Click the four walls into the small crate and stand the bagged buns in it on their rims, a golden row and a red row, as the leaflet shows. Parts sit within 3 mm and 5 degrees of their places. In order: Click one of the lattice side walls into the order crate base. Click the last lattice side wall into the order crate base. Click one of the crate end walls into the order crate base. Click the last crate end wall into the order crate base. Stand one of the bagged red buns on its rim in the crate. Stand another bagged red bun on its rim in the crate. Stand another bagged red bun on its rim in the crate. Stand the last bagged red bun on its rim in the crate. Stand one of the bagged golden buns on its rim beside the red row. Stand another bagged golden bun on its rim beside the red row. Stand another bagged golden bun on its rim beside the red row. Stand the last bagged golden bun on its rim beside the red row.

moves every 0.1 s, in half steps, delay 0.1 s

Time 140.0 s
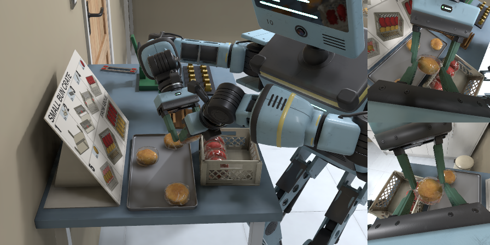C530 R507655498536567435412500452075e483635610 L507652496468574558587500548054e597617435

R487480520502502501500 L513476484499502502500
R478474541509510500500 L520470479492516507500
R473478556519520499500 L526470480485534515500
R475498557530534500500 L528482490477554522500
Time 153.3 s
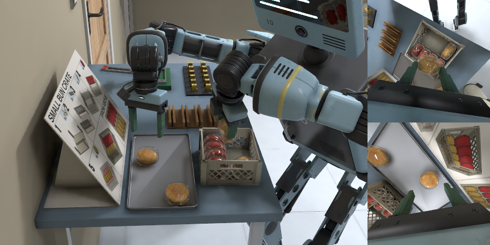C530 R476664514500600493411503546075e483621596 L531647496502593538524536410055e597608439

R499536497507510499500 L528500510481588528500
R500520500500502500500 L525500513482588526500
R500508500 L525500513482590522500
L522500514485592515500
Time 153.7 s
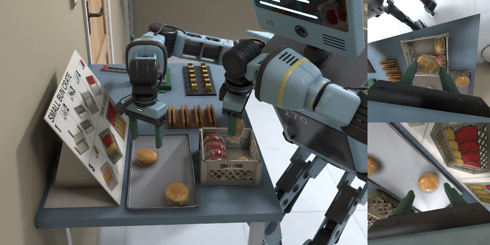C530 R476670513500600500415500553075e483621590 L537646499502598522455520413055e596607440

L519500515486592509500e482500517
L517498516486590504500
L516498517487586502500
L512508515491572500500
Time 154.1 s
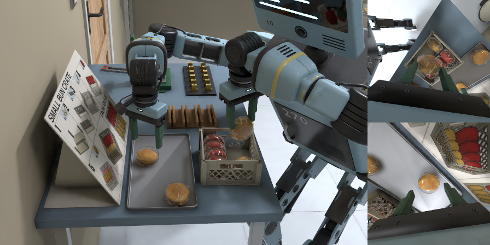C530 R476670513500600500415500553075e483621590 L541646502506599508408509461055e592607444

L509518509494556499500
L504526505496538500500
L502528501496522498500
L500518500498510499500
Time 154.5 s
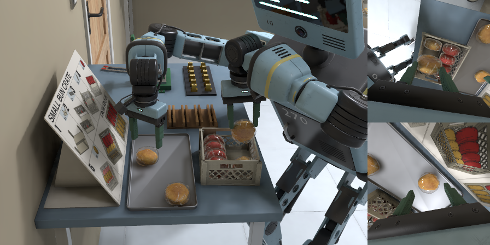C530 R476670513500600500415500553075e483621590 L542650504508600501400508497055e588610446

hold
hold
hold
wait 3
R500512500500508500500 L496518503
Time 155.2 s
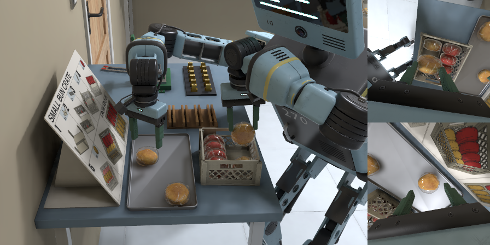C530 R476670513500600500415500553075e483621590 L542652504508600500400508500055e587611446

R500524500500514500500 L495534504
R500536500500516500500 L494544506
R498542499500514500500 L495546504
R500542500 L498546504e497516496
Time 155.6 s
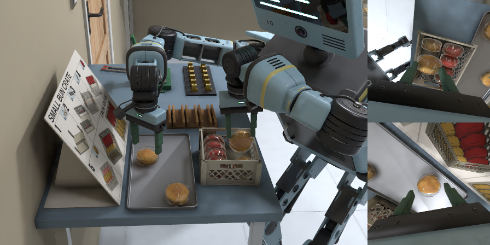C530 R476675513500600500421500561075e483623590 L541659505508600500400508500055e586615446

R500534500500502500500 L500544500
R502522501 L503540499
R500512500 L503536499
R500506500 L502528496
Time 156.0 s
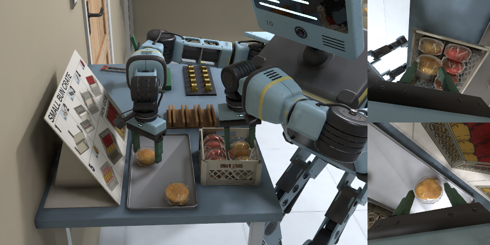C530 R476682513500600500422500563075e482626590 L542669505508600500400508500055e586619445

L502520496
L502512496
L501508498
L501504498
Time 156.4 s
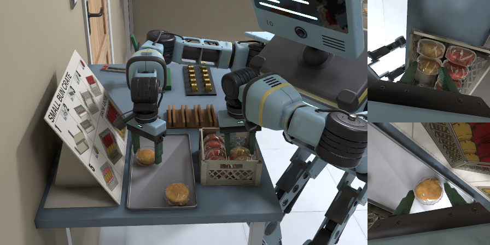C530 R476682513500600500422500563075e482627590 L542673504508600500400508500055e586621444

hold
L500500500
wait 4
L501500498
hold
hold
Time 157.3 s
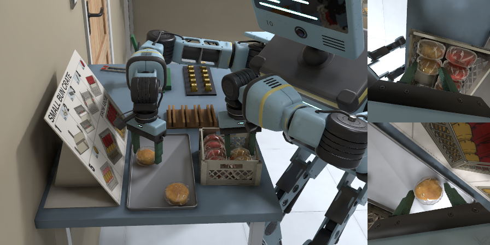C530 R476682513500600500422500563075e482627590 L542673504508600500400508500055e586622444

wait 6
L500500500500500500504
hold
R500500500500500500497 L500496500
L500490500
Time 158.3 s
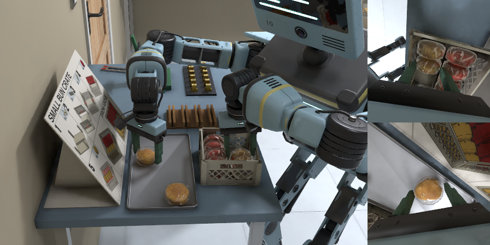C530 R476682513500600500422500563075e482627590 L542673504508600500400508500059e586622444

R500500500500500500497 L500480500
R500500500500500500497 L500468500
L497452501503494499500
R500500500500500500497 L496432500504482497500
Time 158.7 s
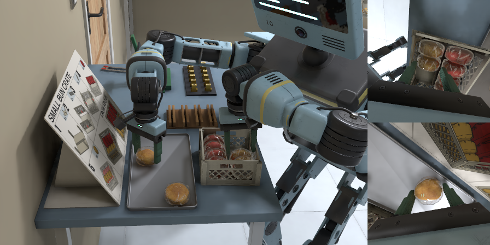C530 R476682513500600500422500563069e482627590 L542669504508600500400508500059e586620444

L490438497505462496508
R500500500500500500497 L484462492509436496500
R500492500 L480482487512418495500e519488485
R501478498500500500497 L477488483513408493500e523488483
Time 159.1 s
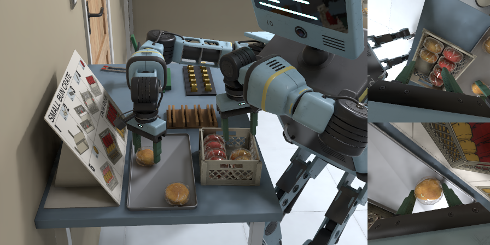C530 R476682513500600500422500563064e482627590 L540657503510599508405511471067e588615444

R504456497497496501500e504476502 L475486487514406491500e523490483
R509432496493490501497e505466507 L474484489515406492500e523490483
R518428491484480501500 L473484486515406490500
R526448489474468502500 L473484486516406486500
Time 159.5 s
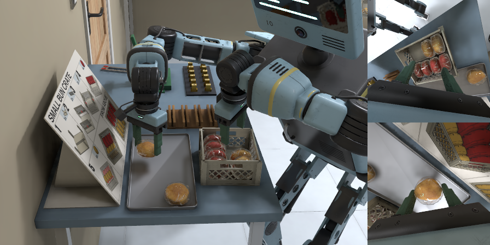C530 R477673512500600497420501560064e483622591 L535654500504597523446522418067e593612441

R530466486469460504500 L473484486516406483500
R535474485465456502497 L474484484517408480500
R539476482463454501500 L475484482519410476500
R541476483462454503500 L473484483523410474500e516486495
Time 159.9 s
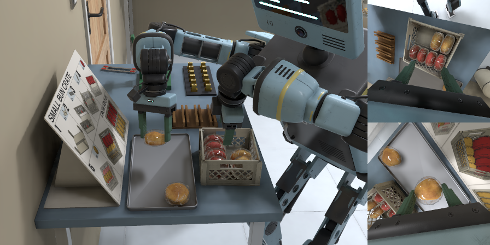C530 R483664509502597475406510534064e483623599 L529650497495593535515536408067e597610438

R541476486464454504500 L472482485525412470500e514486496
R541474488465454502500 L473482483528414469500e512490495
R541474486463454501500 L473484483529416466500
R541476486463454501500 L473486483532418465500
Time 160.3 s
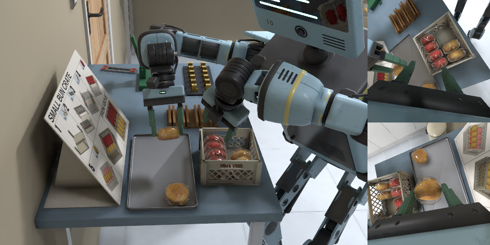C530 R492658506512587452401512496064e483627608 L523646493488587547575539447067e600607437

R541474486465456502500 L473482486534418466500
R543478487465458502500 L474482484534418466500
R538488484472466501500e500516504 L473486488530426468500
R529506479484480501500 L472494492526438473500
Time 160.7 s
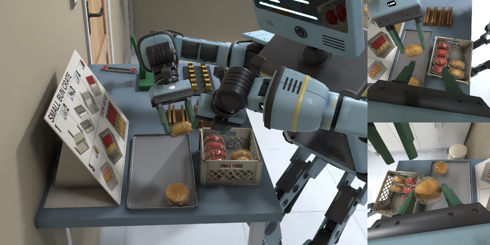C530 R502653503530572437408504461064e483633612 L517643490477579557597520511067e603607435

R521514477491490500500 L473508504520454479500
R513516484 L475530518511472488500
R505508491 L478536529506486494500
L483532527
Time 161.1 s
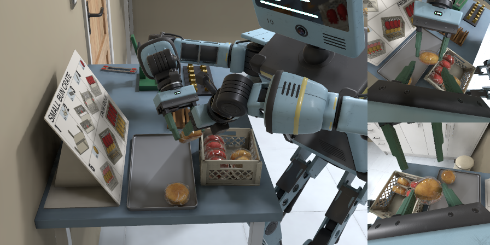C530 R507655498536567435413500452064e483635610 L511645491468575559588501547067e602605436

L491522518
hold
hold
R500500500
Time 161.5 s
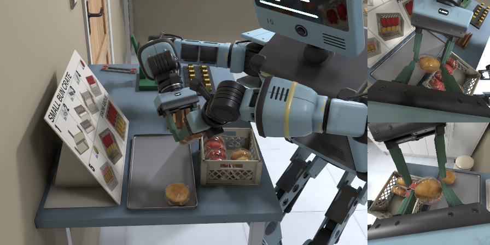C530 R507655498536567435412500452064e483636609 L509650495468574559587499548067e599607437

L500500500
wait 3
L498506504
L496510507
L495512509
L497508505
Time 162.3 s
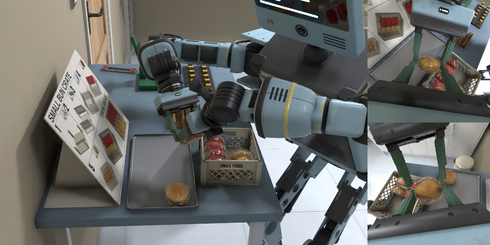C530 R507655498536567435412500452064e483636609 L508651496468574559588500548067e599607438

L498504504
hold
hold
L500500500500500500497
